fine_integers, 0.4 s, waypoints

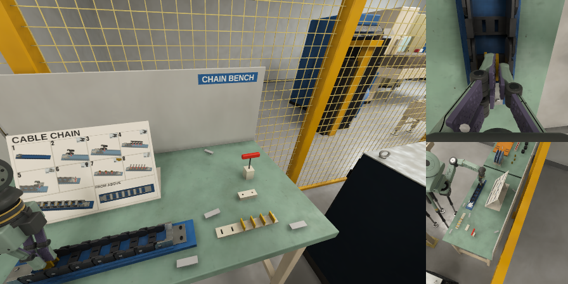R 547 304 61, -12 1 -99, -99 10 12, 3. Base. Head -20 31. Camera 241 -31 503, 80 -29 -52, -34 -94 0
54743,30409,6076,20505,-22686,-1341,320,0,0,0,-3500,5476

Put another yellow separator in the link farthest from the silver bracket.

54882,30351,5865,20359,-22827,-1379,2,-16,29,0,-3500,5476
